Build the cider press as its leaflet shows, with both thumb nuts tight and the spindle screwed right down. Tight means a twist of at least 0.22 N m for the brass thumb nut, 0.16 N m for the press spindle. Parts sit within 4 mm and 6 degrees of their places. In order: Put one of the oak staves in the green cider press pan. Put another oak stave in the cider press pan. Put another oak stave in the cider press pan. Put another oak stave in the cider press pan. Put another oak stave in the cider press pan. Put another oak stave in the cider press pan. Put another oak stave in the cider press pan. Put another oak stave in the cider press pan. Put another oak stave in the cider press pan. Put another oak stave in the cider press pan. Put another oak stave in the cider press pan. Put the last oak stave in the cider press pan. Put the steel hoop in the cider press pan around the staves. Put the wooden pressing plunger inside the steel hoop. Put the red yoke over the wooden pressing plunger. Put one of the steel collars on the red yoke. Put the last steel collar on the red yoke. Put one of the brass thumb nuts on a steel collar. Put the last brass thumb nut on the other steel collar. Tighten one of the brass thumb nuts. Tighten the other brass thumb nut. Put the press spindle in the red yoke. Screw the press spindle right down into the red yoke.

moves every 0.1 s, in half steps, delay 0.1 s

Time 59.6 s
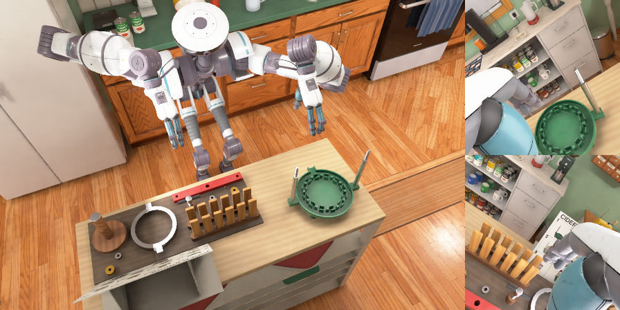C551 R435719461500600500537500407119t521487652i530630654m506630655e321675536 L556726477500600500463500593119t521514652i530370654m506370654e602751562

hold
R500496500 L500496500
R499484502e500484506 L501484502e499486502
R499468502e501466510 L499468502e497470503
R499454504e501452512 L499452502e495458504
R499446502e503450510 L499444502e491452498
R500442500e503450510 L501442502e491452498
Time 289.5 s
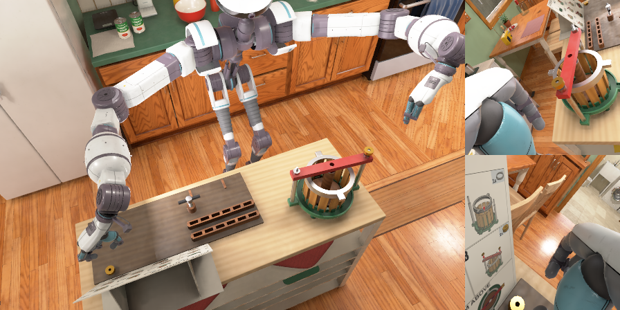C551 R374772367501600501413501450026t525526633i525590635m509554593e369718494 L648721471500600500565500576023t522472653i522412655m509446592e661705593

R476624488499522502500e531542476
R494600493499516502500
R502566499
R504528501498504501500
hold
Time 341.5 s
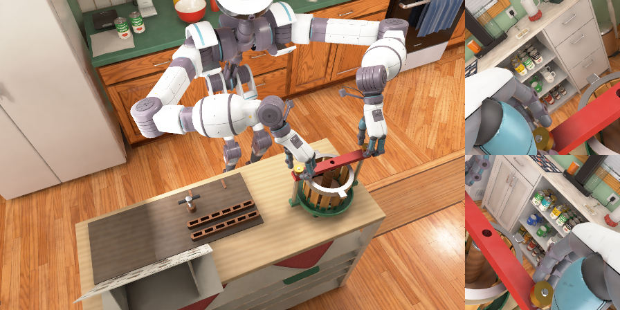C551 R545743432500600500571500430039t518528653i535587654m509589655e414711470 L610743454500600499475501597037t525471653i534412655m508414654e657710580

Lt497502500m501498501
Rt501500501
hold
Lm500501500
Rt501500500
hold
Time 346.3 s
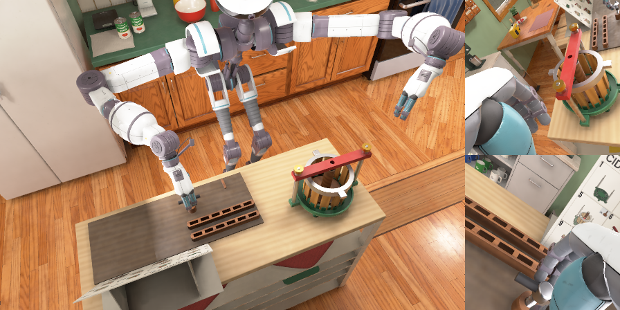C551 R440787430500600500536500407030t522535653i533585654m509585654e342723529 L645722480499600500558500582045t522475653i534410655m509409655e663711602

Rt500503500i500496500m500496500
Rt500503500i500496500m500496500
Rt500503500m500495500
Rt500503500i500496500m500496500
Rt499503500i500496500m500496500
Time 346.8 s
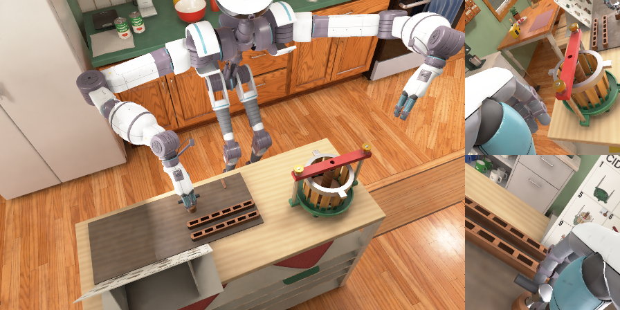C551 R440787430500600500536500407022t522538653i533580654m509580654e342723529 L645722480499600500558500582045t522475653i534410655m509409655e663711602

Rt499500500i500501500m500499500
Rt500505498i500499499m500498499
Rt501511497i499496499m500496498
Ri499495499m500495498
Rt501508498i499496499m500496498
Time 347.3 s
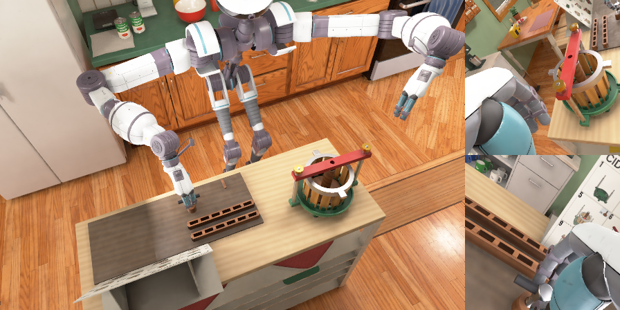C551 R440787430500600500536500407018t522540653i533579654m509578654e342723529 L645722480499600500558500582045t522475653i534410655m509409655e663711602

hold
hold
R501468502i500495499
R502432501
R509388502t501509498m499495499
R518368503t501510497i499495498
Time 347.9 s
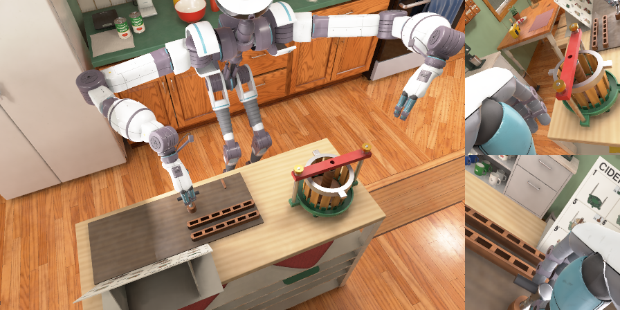C551 R440779431500600500536500407017t522540653i534578654m509577654e341723529 L644722479500600500558500582045t522475653i534410655m509409655e663711602

R537362506t501511497i499494498m500494498
R557372508t501512497
R579388514i499493499
R594402520i499493498
R610424528
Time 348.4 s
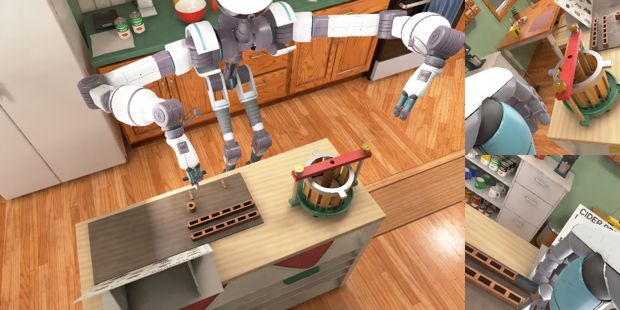C551 R453748433500600500535500407016t522540653i534578655m509577654e347721520 L645722479500600500558500582045t522475653i534410655m509409655e663711602

R623442535500502500500e567454418 Le502500499
R632462536e576446417
R642464535e590448409
R649472533e608464406
R642478523e612468415
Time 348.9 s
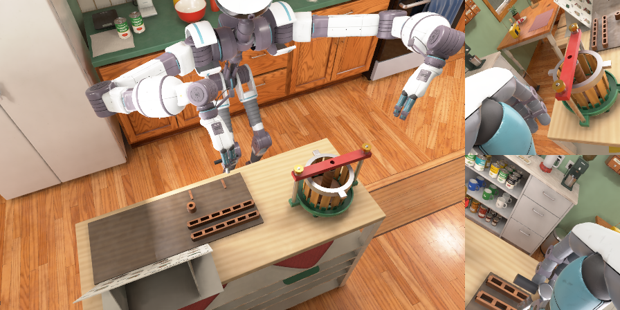C551 R484736441500600500535500406016t522540653i534578654m509577654e365713498 L644722480500600500558500582045t522475653i534410655m509409655e663711602

R642474516e620464419
R641470513e630464424
R641462511e633462434
R640464509e637464443
R638468507e632470453
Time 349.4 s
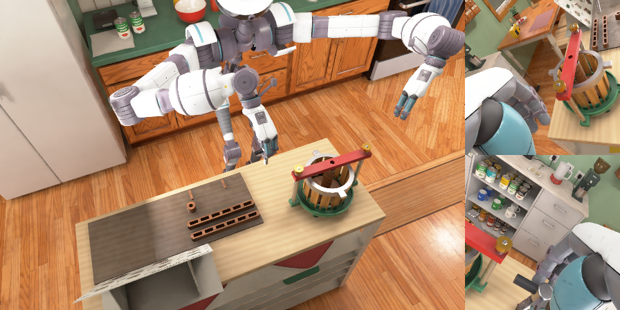C551 R520728444500600500534501406016t522540653i534578654m509577654e395704478 L645721479500600500558500582045t522475653i534410655m509409655e663711601

R637468504e635468462
R635470498e633470471
R638468493498502499500e636464481
R635472490e634472488
R630476489e630476495
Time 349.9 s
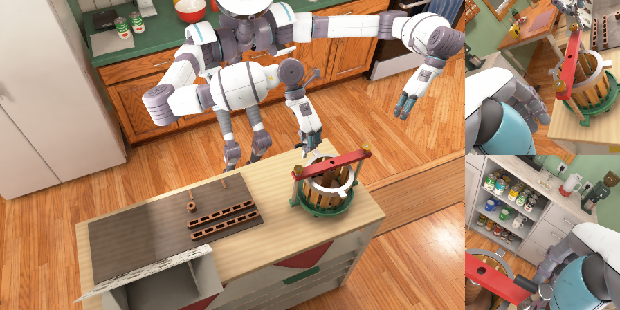C551 R554721444499600501534501406016t522540653i534578654m509577654e429696469 L645722479500600500558500582045t522475653i534410655m509409655e663711602

R612490492e608488499
R587506497e584492502
R550532500
R521546502
R502540501499500498500
